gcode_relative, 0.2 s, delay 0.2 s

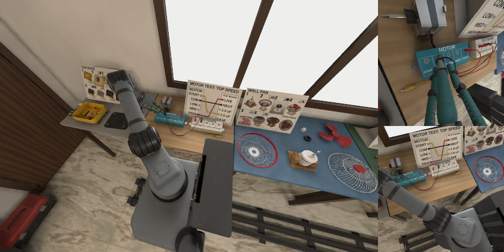R 332 -522 104, -45 -30 -84, -68 -50 54, 33. Base. Head -77 54. Camera -44 98 857, 13 -57 -81, -98 -22 0

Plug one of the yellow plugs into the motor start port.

G91 G1 X0.3 Y0.5 Z0.3
